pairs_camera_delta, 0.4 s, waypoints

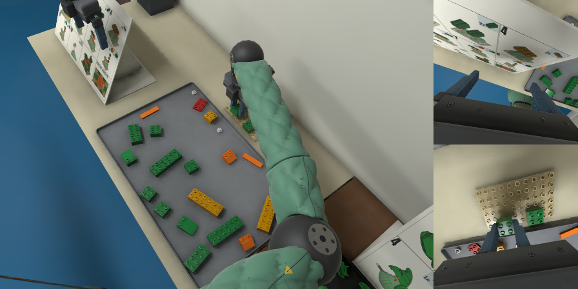R 66 -114 989, -5 53 84, 60 70 -40, 30. L -353 -312 883, -5 53 84, 70 62 -35, 110. Camera 1594, 5 -53 -84

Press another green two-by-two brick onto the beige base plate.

R: position x=+0 y=+3 z=+6 rotation rx=+0.2 ry=+0.1 rz=-0.1 grip=-30 | L: position x=+0 y=+0 z=-1 rotation rx=+0.1 ry=+0.0 rz=+0.0
